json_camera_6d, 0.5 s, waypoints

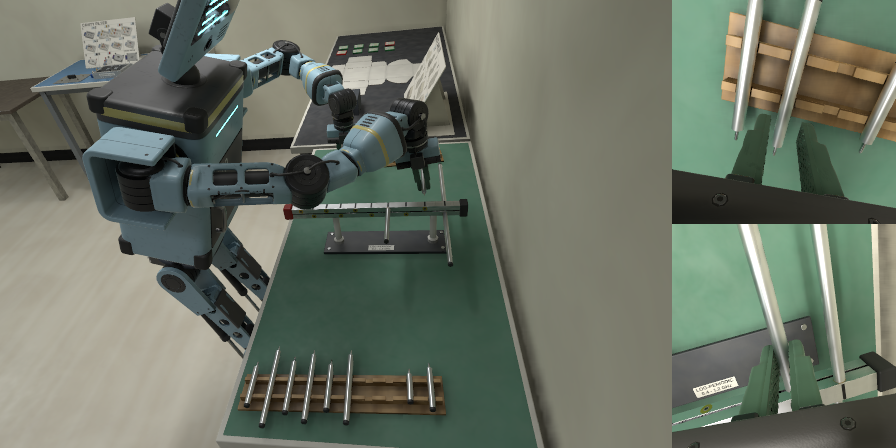R 234 -105 1157, 29 76 58, 95 -15 -28, 10. L 32 -229 1518, 5 78 62, 100 -3 -5, 24. Base. Camera 808, -12 -78 -61
{"right": {"position": [0.234, -0.105, 1.157], "rotation": [0.126, -0.634, 0.763, 0.949, -0.147, -0.278], "gripper": 0.010}, "left": {"position": [0.032, -0.229, 1.518], "rotation": [0.021, -0.620, 0.784, 0.998, -0.030, -0.051], "gripper": 0.024}, "base": [0.000, 0.000, 0.000]}

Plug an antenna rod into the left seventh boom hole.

{"right": {"position": [0.240, -0.074, 1.177], "rotation": [0.125, -0.635, 0.762, 0.949, -0.148, -0.278], "gripper": 0.000}, "left": {"position": [0.033, -0.210, 1.534], "rotation": [0.021, -0.620, 0.785, 0.998, -0.030, -0.050], "gripper": 0.000}, "base": [0.000, 0.000, 0.000]}
